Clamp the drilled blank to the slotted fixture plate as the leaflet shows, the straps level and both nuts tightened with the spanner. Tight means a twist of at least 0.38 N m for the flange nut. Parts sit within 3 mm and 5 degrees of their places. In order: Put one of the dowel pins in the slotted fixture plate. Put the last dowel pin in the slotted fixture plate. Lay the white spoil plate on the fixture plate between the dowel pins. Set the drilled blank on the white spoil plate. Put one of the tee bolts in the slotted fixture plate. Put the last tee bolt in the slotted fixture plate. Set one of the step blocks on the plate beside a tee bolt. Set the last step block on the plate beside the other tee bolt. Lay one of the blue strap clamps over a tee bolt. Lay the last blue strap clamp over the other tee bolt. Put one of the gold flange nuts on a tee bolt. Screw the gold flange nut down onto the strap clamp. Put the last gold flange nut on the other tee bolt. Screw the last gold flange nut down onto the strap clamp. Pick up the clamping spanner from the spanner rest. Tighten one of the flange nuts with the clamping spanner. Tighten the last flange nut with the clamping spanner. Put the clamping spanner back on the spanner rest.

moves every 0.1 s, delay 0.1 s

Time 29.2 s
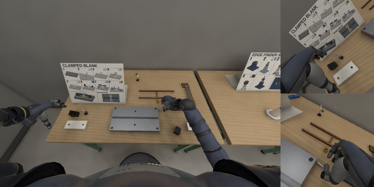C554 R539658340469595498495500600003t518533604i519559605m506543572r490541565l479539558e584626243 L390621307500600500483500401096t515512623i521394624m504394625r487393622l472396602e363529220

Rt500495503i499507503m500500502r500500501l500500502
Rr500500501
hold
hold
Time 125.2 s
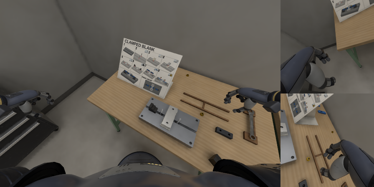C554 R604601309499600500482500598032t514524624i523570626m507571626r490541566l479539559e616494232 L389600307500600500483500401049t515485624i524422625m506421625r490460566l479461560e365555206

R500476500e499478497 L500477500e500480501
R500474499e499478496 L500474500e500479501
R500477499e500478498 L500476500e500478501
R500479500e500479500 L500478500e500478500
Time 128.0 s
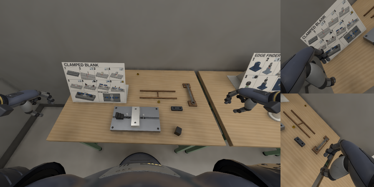C554 R605601309499600500482500598032t514524624i523570626m507571626r490541566l479539559e615495233 L390601307500600500483500401049t515485624i524422625m506421625r490460566l479461560e365555205

hold
hold
R500500500
hold
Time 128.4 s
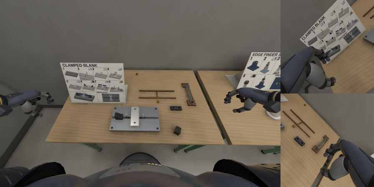C554 R604601309499600500482500598032t514524624i523570626m507571626r490541566l479539559e616494232 L390601307500600500483500401049t515485624i524422625m506421625r490460566l479461560e365555206

hold
hold
R497502500499499501500
R491505499499496502500
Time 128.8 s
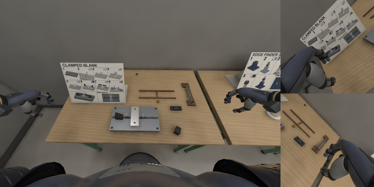C554 R604601309499600499481500598032t514524624i523570626m507571626r490541566l479539559e616495233 L389601307500600500483500401049t515485624i524422625m506421625r490460566l479461560e365555206

R484508499498493503500
R477511498497490504500
R471515496496487505500
R465517494495484506500
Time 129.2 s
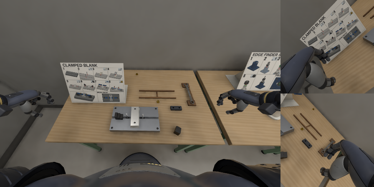C554 R594606308494600495467503594032t514524624i523570626m507571626r490541566l479539559e620500235 L389601307500600500483500401049t515485624i524422625m506421625r490460566l479461560e365555206

R460517492495482507500e519528511
R458517490495481507500e521534510
R457516488496479508500
R457514486497478508500
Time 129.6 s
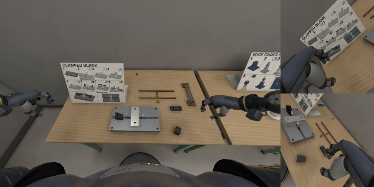C554 R576613303486598485441505581032t514524624i523570626m507571626r490541566l479539559e629514240 L390601307500600500483500401049t515485624i524422625m506421625r490460566l479461560e365555206

R458513485498478507500e517547510
R460512485500478506500e515553508
R463510487501479506500e513557505
R468508489503481505500e509557502
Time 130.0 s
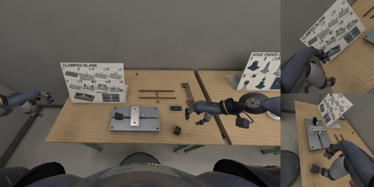C554 R561618297484596479420500560032t514524624i523570626m507571626r490541566l479539559e634529243 L389601307500600500483500401049t515485624i524422625m506421625r490460566l479461560e365555206

R473507491505483503500
R477507494506486502500
R481507498507489501500e496560493
R486507501508492500500e491560489
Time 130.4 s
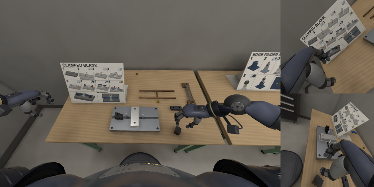C554 R550621294485597482408493539032t514524624i523570626m507571626r490541566l479539559e636554243 L389601307500600500483500401049t515485624i524422625m506421625r490460566l479461560e365555206

R492507503508496499500e488554485
R496506506508499498500e484551485
R500507507507501496500e481548484
R503507507505504496500e479544483
